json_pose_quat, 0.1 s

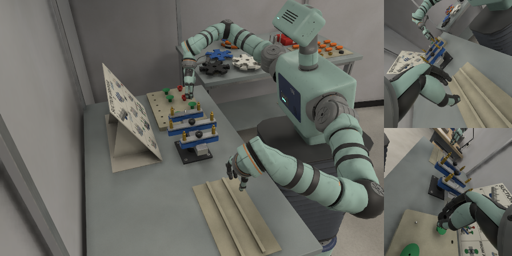R 475 -207 114, 0 0 -100, 37 93 0, 20, tips 13 22 106, 18 54 106, 4 54 106. L 442 356 140, 1 0 -100, -13 99 0, 36, tips 13 -15 104, 18 -64 105, 3 -63 105. Base. Camera 656 911 750, -13 -80 -58, -98 18 -3
{"right": {"position": [0.475, -0.207, 0.114], "rotation": [0.002, 0.188, 0.982, 0.000], "gripper": 0.020, "thumb": [0.013, 0.022, 0.106], "index": [0.018, 0.054, 0.106], "middle": [0.004, 0.054, 0.106]}, "left": {"position": [0.442, 0.356, 0.140], "rotation": [0.003, -0.065, 0.998, 0.000], "gripper": 0.036, "thumb": [0.013, -0.015, 0.104], "index": [0.018, -0.064, 0.105], "middle": [0.003, -0.063, 0.105]}, "base": [0.000, 0.000, 0.000]}

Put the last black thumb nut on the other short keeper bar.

{"right": {"position": [0.478, -0.200, 0.157], "rotation": [0.001, 0.181, 0.984, -0.001], "gripper": 0.005, "thumb": [0.013, 0.030, 0.104], "index": [0.018, 0.050, 0.104], "middle": [0.004, 0.050, 0.104]}, "left": {"position": [0.441, 0.356, 0.140]}}
